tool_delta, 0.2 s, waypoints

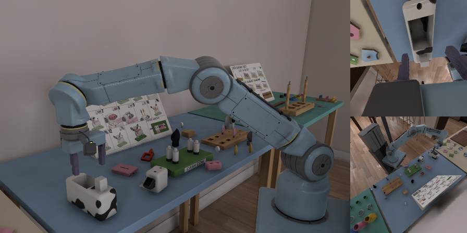R -241 335 683, 0 100 0, 63 0 78, 69. Base. Camera 461, 0 27 96, 100 -2 0

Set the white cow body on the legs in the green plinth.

R500501506 B500500500
